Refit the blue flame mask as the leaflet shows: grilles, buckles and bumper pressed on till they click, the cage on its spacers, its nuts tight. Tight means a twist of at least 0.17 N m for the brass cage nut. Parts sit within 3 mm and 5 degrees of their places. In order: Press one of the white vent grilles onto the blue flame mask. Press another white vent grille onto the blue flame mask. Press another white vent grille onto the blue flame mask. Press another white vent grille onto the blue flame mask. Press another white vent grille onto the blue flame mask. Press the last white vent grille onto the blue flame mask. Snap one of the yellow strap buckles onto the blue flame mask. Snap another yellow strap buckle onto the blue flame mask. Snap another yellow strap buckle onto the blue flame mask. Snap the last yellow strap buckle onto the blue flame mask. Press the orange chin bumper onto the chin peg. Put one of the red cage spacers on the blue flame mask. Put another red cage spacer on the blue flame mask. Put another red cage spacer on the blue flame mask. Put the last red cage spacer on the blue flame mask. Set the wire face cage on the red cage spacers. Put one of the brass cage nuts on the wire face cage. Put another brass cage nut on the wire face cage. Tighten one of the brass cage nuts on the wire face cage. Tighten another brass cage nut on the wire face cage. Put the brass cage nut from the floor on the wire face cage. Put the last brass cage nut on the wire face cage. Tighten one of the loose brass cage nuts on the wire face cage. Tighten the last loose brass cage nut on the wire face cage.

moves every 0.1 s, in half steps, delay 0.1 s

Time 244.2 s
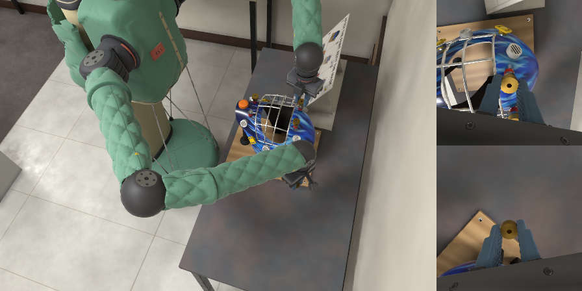C558 R540800393501600500422500438022e431694345 L547756452499600500578500438022e536636561

R447396529500450500500e460468491
R443402536501450502500e464468494
R446408548501450502500e474472499
R452412559498450501500e484474502
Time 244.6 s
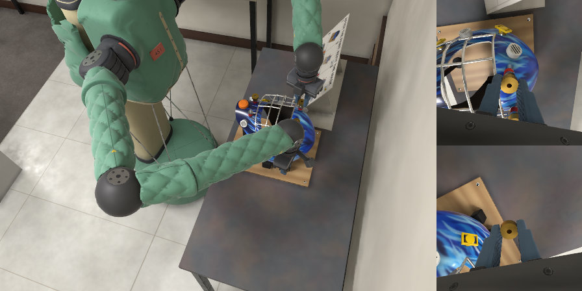C558 R529777398501600500450500413022e419686342 L547756452499600500578501438022e536636561

R453416569498450501500e493474505
R454418577501450502500e501472508
R455424583501450502500e509470512
R458430586501452502500e515474511
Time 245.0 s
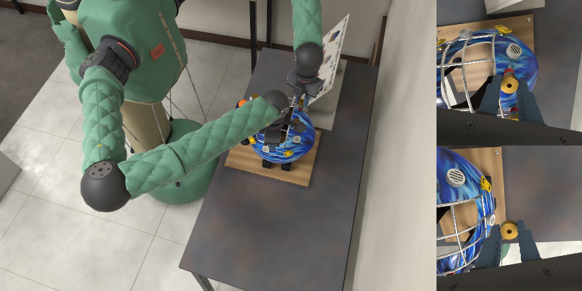C558 R517757413501600500490500400022e415678343 L547756452499600500578500438022e536636561

R460434592501450502500e525474516
R461440596501450502500e533474520
R461456600500452500500e541478523
R460476603500454500500e547484523
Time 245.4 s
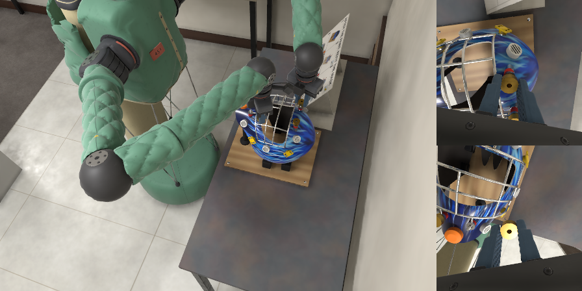C558 R509743431500600500527499404022e417671346 L547756452499600500578500437022e536636561

R466512581501464502500e547502517
R479540553503478501500e539518507
R490546525
R495534510500498500500
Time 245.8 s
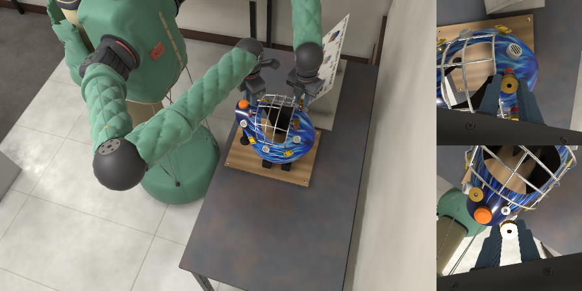C558 R502745448500600500551500414022e425669350 L547756452499600500578500437022e536636561

R498514505
R498502505
hold
hold
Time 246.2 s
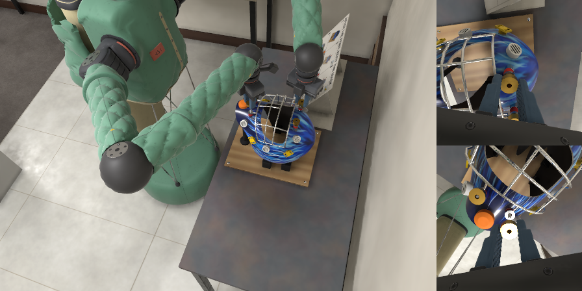C558 R502750449500600500552500415022e428671350 L547757452499600500578501437022e536636561

hold
hold
R501510502
R503520501
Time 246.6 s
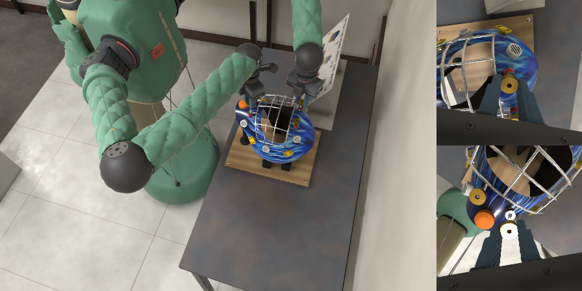C558 R502750449500600500552500415022e428671350 L547756452499600500578500438022e536636561

R503522501
R501516502
R499514503
R499512503e508510499
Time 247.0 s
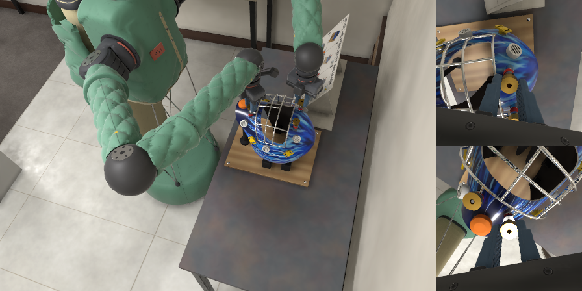C558 R502755448500600500552500415022e429674350 L547757452499600500578501438022e536636561

R499510503e506508500
R499508503
hold
hold
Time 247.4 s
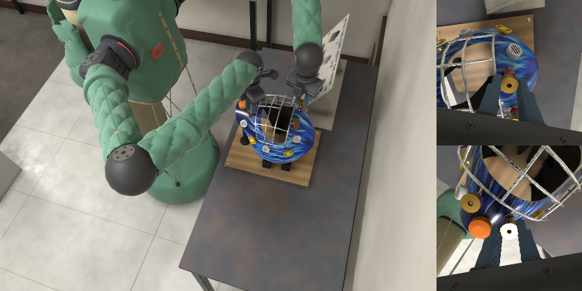C558 R502757448500600500552500415022e429675350 L547757452499600500578501438022e536636561

R499502503 L497502503
R498506501500506500500 L499508503500506500500
R498504501500544500500e505502502 L499506503500542500500
R500500500500584500500 L499500503500580500500
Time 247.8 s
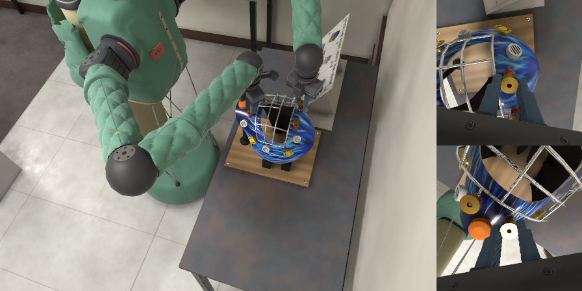C558 R502758449500600500551500414022e430675350 L547758452499600500577501436022e537637560

R500500500500602500500e505488509 L499500503500598500500
R500500500500606500500 L499500503500602500500
R500500500498606501500e505482509 L499500503498602501500
R499500498498604501500e506480511 L499500503499600503500
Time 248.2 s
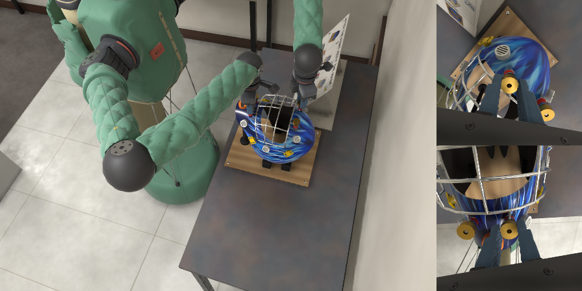C558 R502758449500600501484501401022e429672351 L547758452500600501521501402022e544646565

R499500498498608501500e507480512 L499500503501602502500
R499500498498606501500e506482511 L499500503500600500500e528552507
R499500498498606501500e507480512 L499500503498602501500
R499500498498606501500 L499500503500602500500
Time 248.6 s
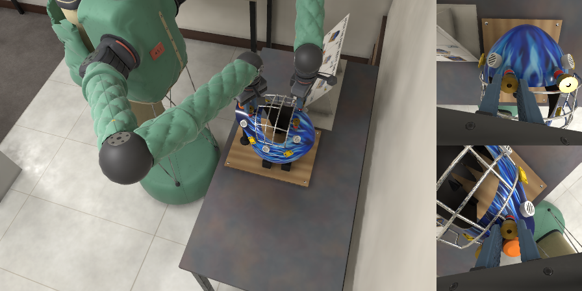C558 R502758449500600501414500449022e429666353 L547758452500600501441501419022e549655569

R499500498498608501500e505480513 L499500503500604500500e523548504
R499500498498604501500e508478514 L499500503499600503500
R497500499498608501500e506474515 L499500503499602503500
R497500499498606501500 L499500503501602502500
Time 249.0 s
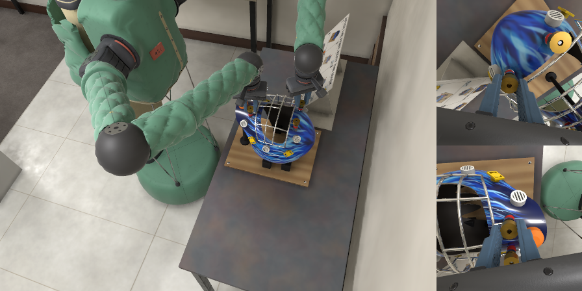C558 R502758449500600501403500525022e428661355 L547758452500600501401500483022e553663572

R497500499498604501500e506474517 L499500503500600500500e517542500
R497500499498606501500 L498500501498602501500
R497500499498606501500e510472520 L498500501500600500500e515540499
R498500501498604501500e508468521 L499500503500600500500
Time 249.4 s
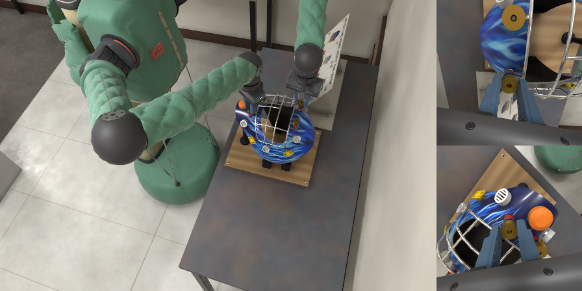C558 R502758449500600501442500581022e428654358 L547758452500600500412500548022e556670574

R498502501498606501500e511468524 L498500501501602502500
R496502501500608500500e510468526 L498500501501602502500
R498502501500606500500 L498500501498600501500
R498502501500606500500e511468530 L498500501498602501500e510534498
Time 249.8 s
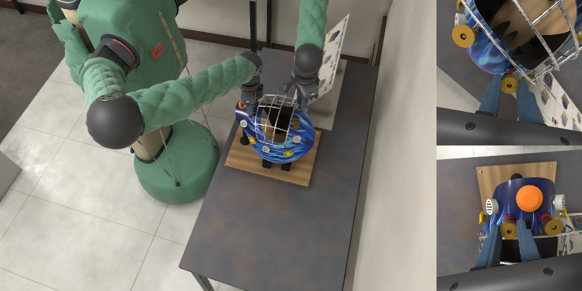C558 R502758449501600500525499597022e428646363 L547758452500600501477500597022e558676575

R498502501500606500500 L498500501501602502500
R498502501500606500500e514462537 L498500501500602500500
R498502501501606502500 L498500501498600501500
R499502503500608500500e514460544 L499500503498602501500e507530497
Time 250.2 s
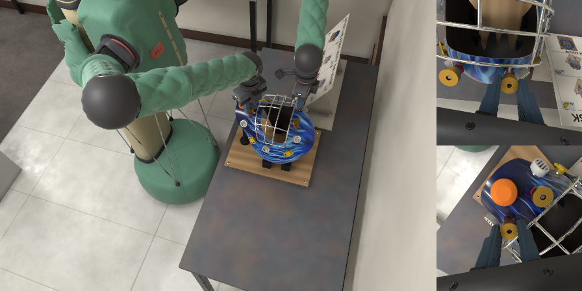C558 R502758449501600501586499551022e428637370 L547758452500600500550500586022e560682576

R498502501498608501500 L499500503500602500500
R498502501498600501500e517458551 L499500503500596500500
R498500501498560501500 L499500503500558500500
R498500501498522501500 L499500503500520500500
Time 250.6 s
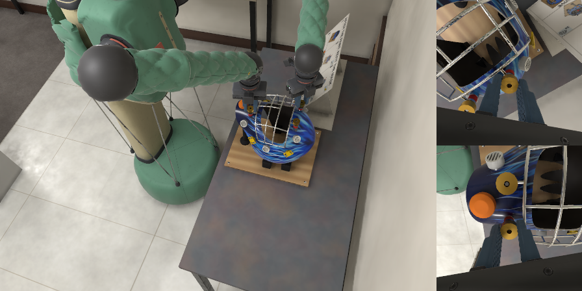C558 R502758449500600500598500481022e428627379 L547758452500600500594500533022e561686576

hold
hold
R498500501500500500514 L499502503500500500515
R498500501500500500512 L499502503500500500512
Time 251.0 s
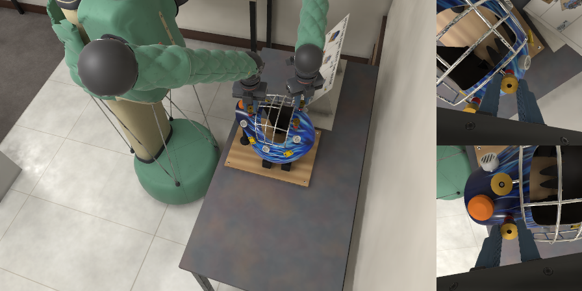C558 R502758449500600500597500476022e428625381 L547758452500600500596500529022e561687576

hold
R499498503
R499498503500478500500 L497496503500476500500
R497496503500436500500e511540466 L496494501500434500500e498490490
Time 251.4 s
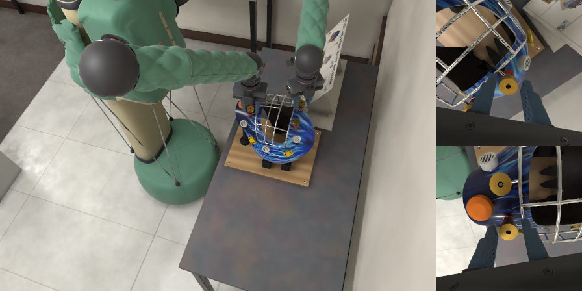C558 R502758449500600500598500478034e428626381 L547759452500600500595500531034e561687576

R496498501500408500500 L498496501500406500500
R498498501499396498500e510558453 L497496499500398500500e496486489
R498498501500396500500 L498498501500396500500
R498498501500398500500e511554462 L498496501500398500500e496486489
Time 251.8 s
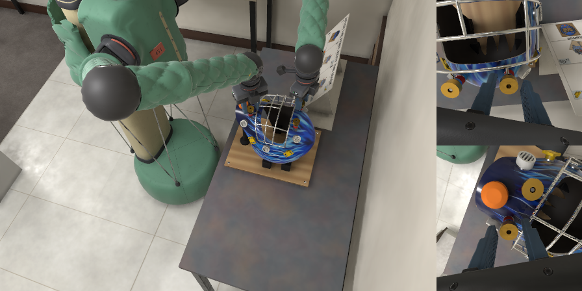C558 R502758449501600500589500545034e428634373 L547758452500600500554500584034e560683576

R499498503500398500500 L499496503500398500500
R497498503500396500500e511550468 L499496503500396500500e495482487
R499498503500396500500 L499498503500396500500
R499496503500398500500e512546474 L499496503500396500500
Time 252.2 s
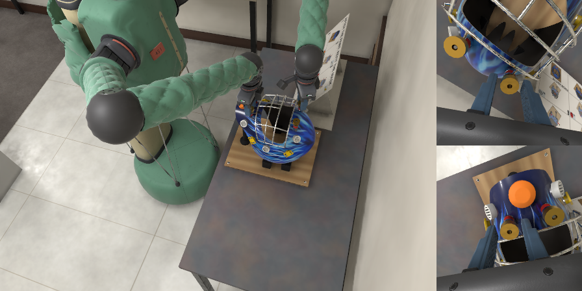C558 R502758449500600500532500595034e428644365 L547758452500600500479500598034e559678575

R499498503500398500500 L499496503500396500500
R499498503499396498500e510540481 L499496503500396500500e492480486
R499498503499398498500 L499496503500398500500
R497496503498396501500e511538483 L497496503500396500500
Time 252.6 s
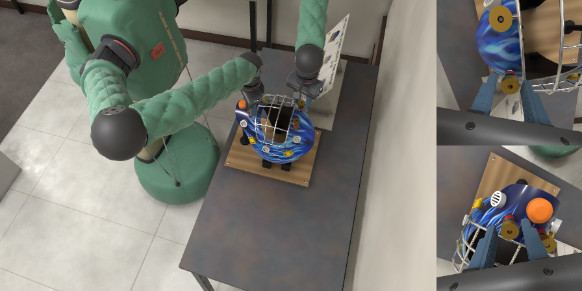C558 R502758449500600500457500590034e428652360 L547758452500600500417500555034e557672574

R499498503498396501500 L497496503500396500500e490478480
R499498503500396500500 L499496503502398499500
R499498503500398500500e509536484 L499496503501398497500
R499498503500396500500 L499498503500396500500
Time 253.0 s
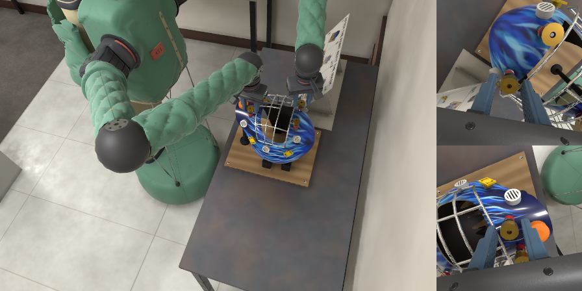C558 R502758449500600500406500534034e428659356 L547758452500600501402500481034e554665573

R499496503500398500500e509532490 L499496503500398500500e487474482
R499498503500398500500 L499496503500398500500
R499498503499396498500e509530490 L499496503499396498500
R499498503499396498500 L500498504500396500500
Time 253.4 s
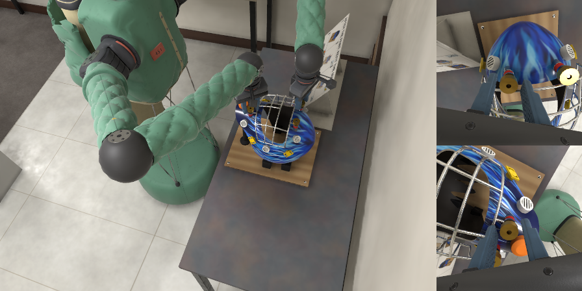C558 R502758448500600500409500458034e429665353 L547758452499600501444500417034e550657570

R499496503500398500500e510528492 L499496503500398500500e481468473
R499498503500396500500 L498498501502396499500
R499498503500396500500e508528493 L498494501502396499500
R499498503500398500500 L499496503500398500500
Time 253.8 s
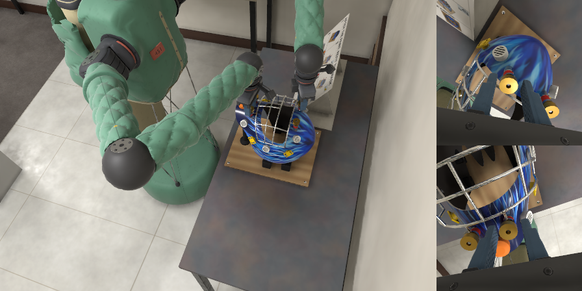C558 R502758448500600500456500410034e429670351 L547758452499600501509501400034e545648566

R499496503500396500500e509526496 L500496504499398498500
R499496503499396498500 L500496504500396500500e468462461
R500496504499418498500 L497494503500418500500
R497498503500462500500 L497496503500462500500
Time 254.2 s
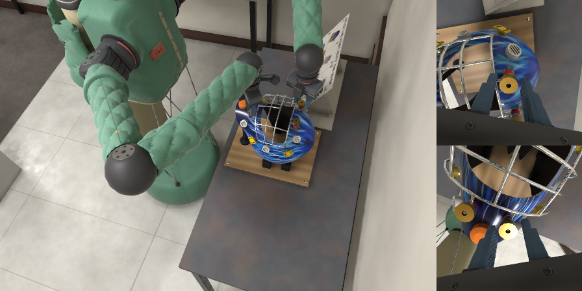C558 R502758448500600500532500405034e429674350 L547758452499600500576501435034e538638561

hold
L501498504500500500500
R500498504500500500466 L501496504500500500466
L499496503
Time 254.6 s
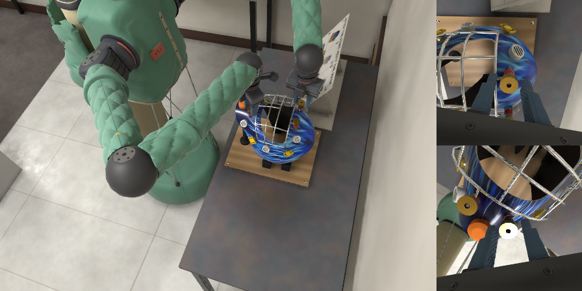C558 R502758448500600500547500412034e430675350 L547758452499600500586501449034e536635560

hold
hold
hold
hold
R501496502498524501500 L499498503499524498500
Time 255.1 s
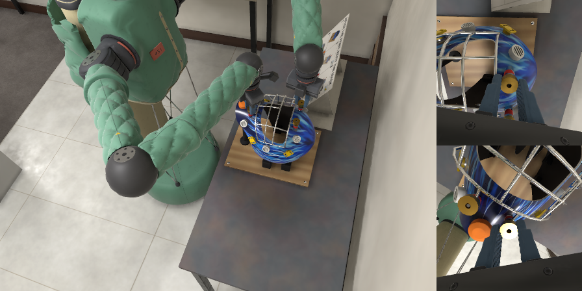C558 R502758448500600500547500412022e429676349 L547758452499600500586501449022e536635559

R501496502498566501500e507490506 L499498503500566500500
R501496502500594500500 L499498503498594501500
R500496500500604500500e501480508 L499498503498604501500
R500496500500604500500 L498498501498604501500
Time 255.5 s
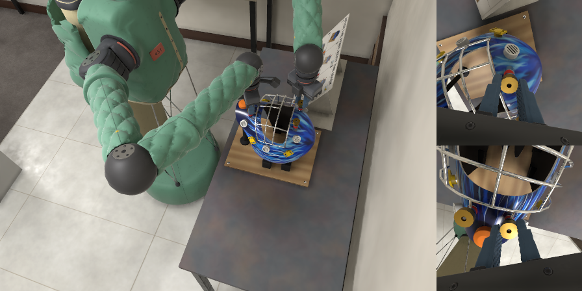C558 R502758449500600500508500400022e429674350 L547758452500600501558501419022e540641563

R500496500498604501500e505484509 L498498501498602501500
R500496500498606501500 L498498501498604501500
R500496500498608501500e506480511 L499498503500604500500e531556510
R500496500498604501500 L499498503500602500500
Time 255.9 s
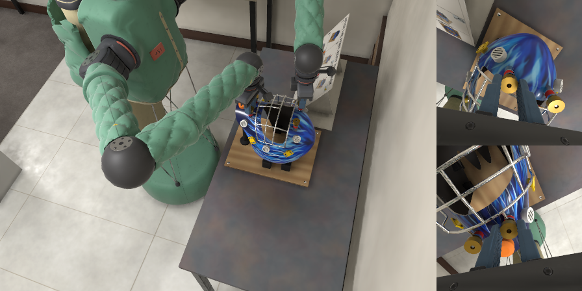C558 R502758449500600501436500423022e429669352 L547758452500600501484501401022e547652568

R500496500498606501500e507476512 L499498503499604503500e526552507
R498496501498604501500 L499498503499604503500
R497496499498604501500e505476513 L499498503498604501500
R497496499498604501500 L499498503498602501500
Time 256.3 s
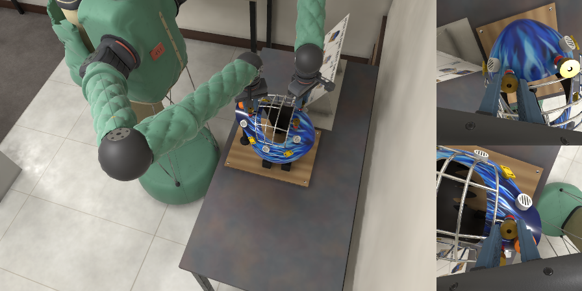C558 R502758449500600501400500490022e429663354 L547758452500600501419500441022e552660571

R497498499498606501500e508474516 L499498503500602500500e518544502
R497498499498604501500 L499498503500602500500
R497498499498604501500e509474518 L499498503498602501500e515542501
R497498499501604502500e507472519 L499498503500602500500
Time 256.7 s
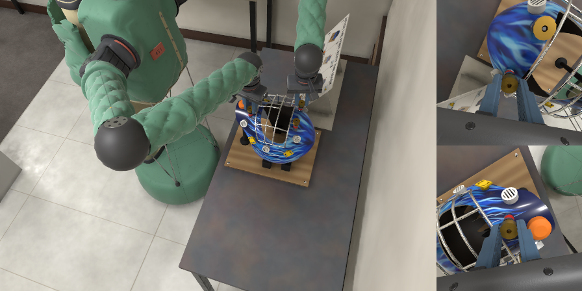C558 R502758449501600501417500555022e428657357 L547758452500600501400500505022e555668573

R497498499501606502500 L499498503500604500500
R497498499498606501500e510474522 L499498503500604500500
R496498500498606501500e507470525 L499498503500604500500
R496498501500604500500e507468525 L499498503501604502500
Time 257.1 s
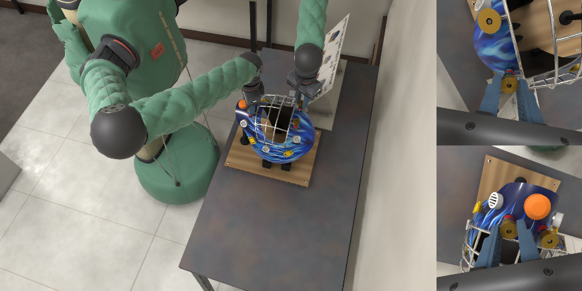C558 R502758449501600500489500599022e428650361 L547758452500600500439500580022e558674575

R496496501501606502500 L499498503501604502500
R496496501501606502500e511468528 L499498503500604500500e509532496
R496496501500606500500 L499498503500604500500
R496496501498604501500e511462534 L499498503500602500500e509532495
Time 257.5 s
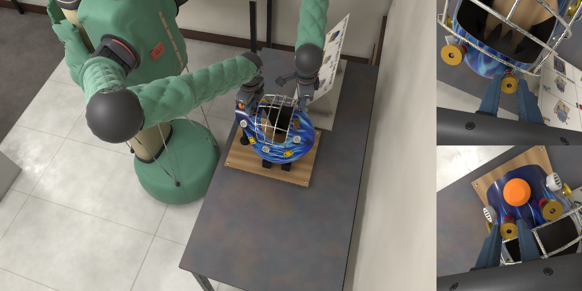C558 R502758449500600500554499584022e428642367 L547758452500600500503500600022e559680576

R498496501501604502500e510460539 L499498503498604501500
R498496501500606500500 L499498503498604501500
R498496501498604501500 L499500503500602500500e506528493
R498496501498580501500 L499500503500580500500
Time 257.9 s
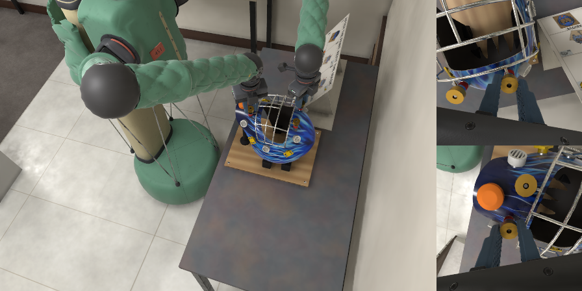C558 R502758448500600501599499512022e428632375 L547758452500600500579500562022e561685576

R498496501498538501500 L499500503500538500500
hold
hold
R498496501500500500515 L499500503500498500514
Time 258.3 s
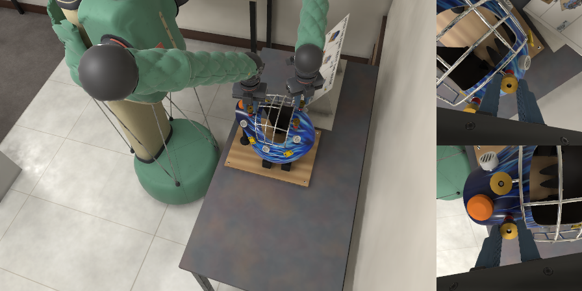C558 R502758448500600500597500476022e428627380 L547758452500600500596500529022e561687576

R499496503500500500512 L499500503500498500512
hold
R499498503
R498498501500492500500 L499496503500492500500
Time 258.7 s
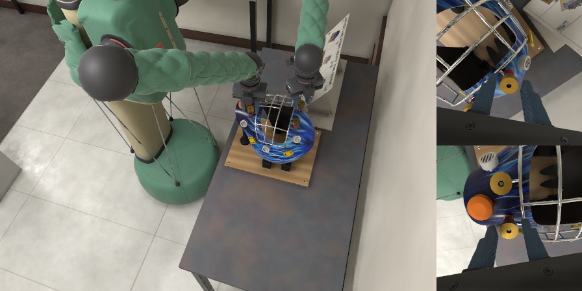C558 R502758448500600500597500476034e428627380 L547758452500600500596500529034e561687577

R496498501500456500500e511526479 L498496501500458500500
R496498501500418500500 L498496501500418500500
R498498501500400500500e513556455 L497496499500398500500e496484489
R498498501500398500500 L497496499500398500500
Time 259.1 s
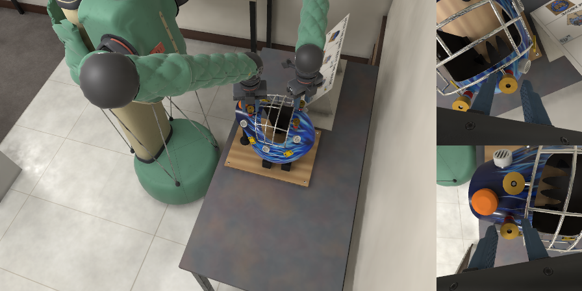C558 R502758449500600500600500508034e428631375 L547758452500600500581500558034e561686576

R499496503499396498500e511554462 L498496501500396500500
R499498503499398498500 L497498503500398500500
R499498503500398500500e511550468 L497496503500398500500e496482489
R499498503500398500500 L499496503500398500500
